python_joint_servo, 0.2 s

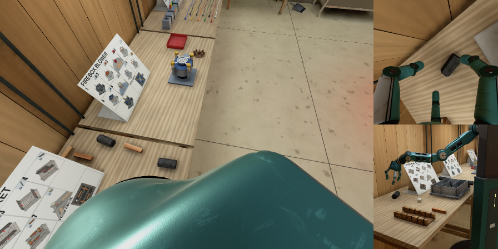R joints -74 49 49 -22 -38 -156, 305 653 151, 19 32 -93, -47 -80 -37, 95, tips 0 -37 152, 56 32 152, -57 33 152. Torso joints 765. Base. Camera 80 -45 784, 38 -35 -86, -67 -74 0
arm.servo_j([-1.296, 0.848, 0.851, -0.378, -0.668, -2.717])
arm.gripper.move(0.095)
arm.move_thumb(0.000, -0.037, 0.152)
arm.move_index(0.056, 0.032, 0.152)
arm.move_middle(-0.057, 0.033, 0.152)
torso.move(0.765)
base.move(0.000, 0.000, 0.000)

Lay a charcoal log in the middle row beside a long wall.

arm.servo_j([-1.297, 0.846, 0.865, -0.374, -0.679, -2.722])
arm.move_index(0.056, 0.033, 0.152)
torso.move(0.749)
